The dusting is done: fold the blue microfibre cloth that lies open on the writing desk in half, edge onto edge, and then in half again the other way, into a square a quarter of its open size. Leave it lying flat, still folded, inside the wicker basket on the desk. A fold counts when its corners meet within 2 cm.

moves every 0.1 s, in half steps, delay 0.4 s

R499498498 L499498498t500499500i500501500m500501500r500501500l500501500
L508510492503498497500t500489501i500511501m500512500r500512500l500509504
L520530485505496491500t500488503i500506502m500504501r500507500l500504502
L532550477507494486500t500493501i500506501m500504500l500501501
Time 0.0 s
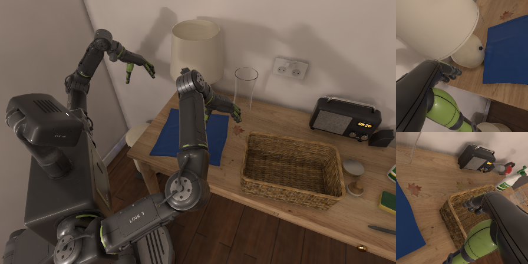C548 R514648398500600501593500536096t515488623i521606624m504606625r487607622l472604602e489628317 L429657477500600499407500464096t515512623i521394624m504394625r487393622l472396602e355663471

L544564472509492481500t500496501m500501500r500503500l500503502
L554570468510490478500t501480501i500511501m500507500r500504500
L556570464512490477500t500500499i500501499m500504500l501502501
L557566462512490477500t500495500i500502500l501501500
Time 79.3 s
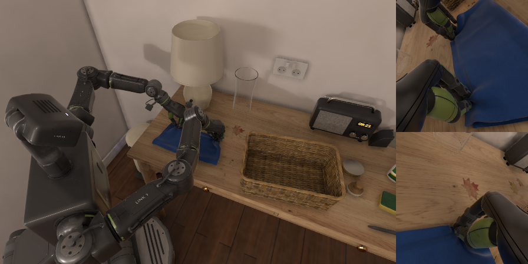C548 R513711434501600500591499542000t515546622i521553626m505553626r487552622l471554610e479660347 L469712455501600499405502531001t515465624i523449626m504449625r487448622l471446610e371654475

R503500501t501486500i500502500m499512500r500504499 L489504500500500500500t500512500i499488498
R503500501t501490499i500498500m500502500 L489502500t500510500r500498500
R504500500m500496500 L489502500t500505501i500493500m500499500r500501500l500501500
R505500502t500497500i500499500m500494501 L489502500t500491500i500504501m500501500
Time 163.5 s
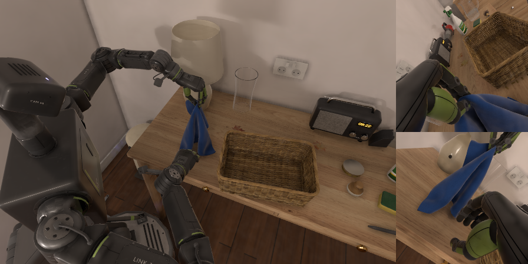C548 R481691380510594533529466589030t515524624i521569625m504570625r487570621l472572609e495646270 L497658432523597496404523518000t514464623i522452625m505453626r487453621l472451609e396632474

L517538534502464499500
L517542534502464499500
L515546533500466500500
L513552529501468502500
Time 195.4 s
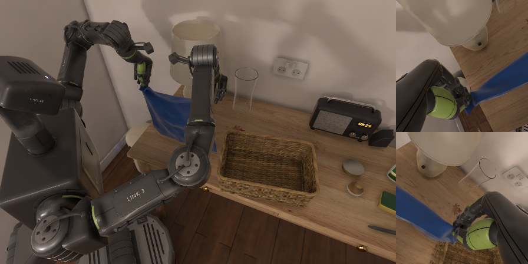C548 R504634408495599487536514592000t519541624i523556627m508550626r487547622l472549610e491613322 L444634434491598481459479411000t514458623i522454624m502450626r487453621l472451609e380600468

R488510473 L489508474
R491508480496500502500 L491506480
R494504485 L494504485498500501500
L496502491
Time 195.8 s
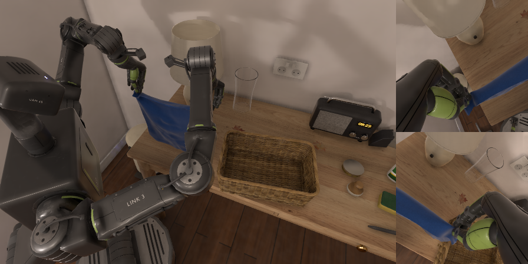C548 R500634399492598479536522591000t519541624i523556627m508550626r487547622l472549610e493613317 L439635425491597480459478411000t514458623i522454624m502450626r487453621l472451609e381597466

hold
hold
hold
hold
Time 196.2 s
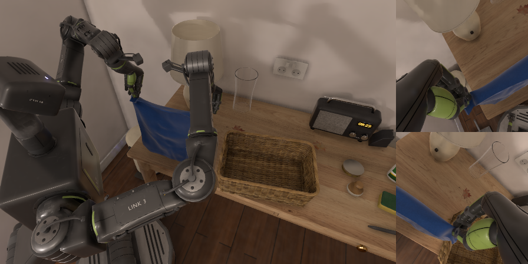C548 R498636395491597477535524590000t519541624i523556627m508550626r487547622l472549610e494614315 L438637421490597478460476412000t514458623i522454624m502450626r487453621l472451609e382597466

R500506500 L500506500
R502516505 L502516505
R507526516504500498500 L507524516504500498500
R511530526507500497500 L512528527507500497500
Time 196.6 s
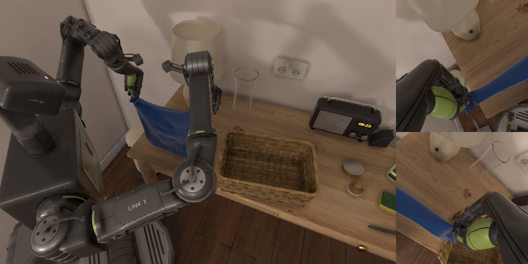C548 R498636395491597477535525590000t519541624i523556627m508550626r487547622l472549610e494614315 L437637421490597478460476412000t514458623i522454624m502450626r487453621l472451609e382597466

R516528537509500496500 L516528537509500496500
R519524544512500497500 L519526544511500495500
R518524547515500495500 L521524548515500494500
R518526547515500494500 L520524546514500492500
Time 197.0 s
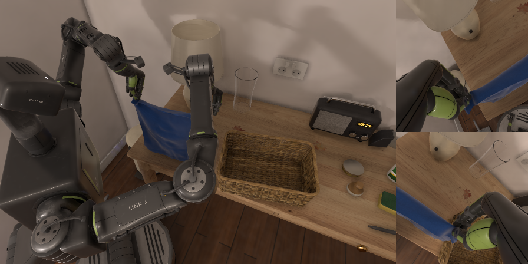C548 R500641398492597479536523591000t519541624i523556627m508550626r487547622l472549610e494617316 L439641424491597480459478411000t514458623i522454624m502450626r487453621l472451609e381600468

R519530544516500493500 L519528542516500491500
R519532542518500492500 L518532540518500492500
R517534538520500491500 L518534540520500491500e494518507
R517534538520500491500 L518536540520500491500e494520507
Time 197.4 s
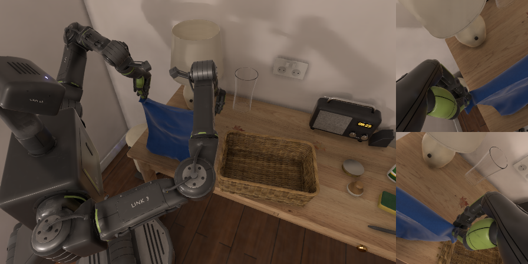C548 R504647408495599488536513592000t519541624i523556627m508550626r487547622l472549610e493621321 L443647435494599488458487410000t514458623i522454624m502450626r487453621l472451609e380606470

R517536538519500494500 L517536538519500489500e494522507
R517540538519500494500 L514538537517498490500
R517538538518500492500 L516538537517498490500
R516538537518500492500 L516538537518500492500
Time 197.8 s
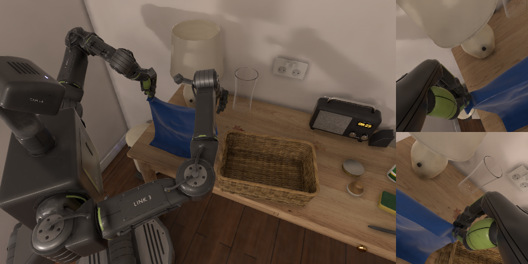C548 R509654419500600500537499593000t519541624i523556627m508550626r487547622l472549610e493628323 L448655445500600501458501409000t514458623i522454624m502450626r487453621l472451609e379611472

R516538537519500494500 L517538538516500493500
R516540537517500495500 L515540539516500493500
R516542537516500493500 L514540537516500493500
R514540537516500493500e489520520 L516540537516500493500
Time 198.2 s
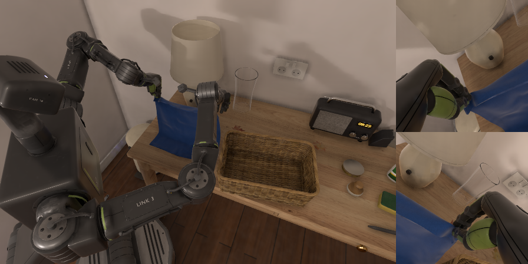C548 R513663428505599514536485592000t520541624i523556627m508550626r487547622l472549610e493635325 L452663454507599514459515410000t514458623i522454624m502450626r487453621l472451609e379616473

R515538533515502494500e489508516 L515538533515500494500
R513532529515502494500e489506520 L512534527512500493500e502530504
R509524520511500495500e490506517 L508524523510500493500e499530503
R506516513507500497500e492504512 L505516515507500497500e499522503
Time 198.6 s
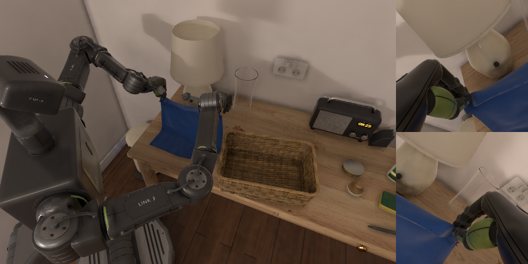C548 R517674438510596527535471589000t520542624i523556627m508550626r487547622l472549610e491642329 L457674465512596527460530413000t514458623i522454624m502450626r487453621l472451609e379621474

R502506505
R499500498502500499500
hold
hold
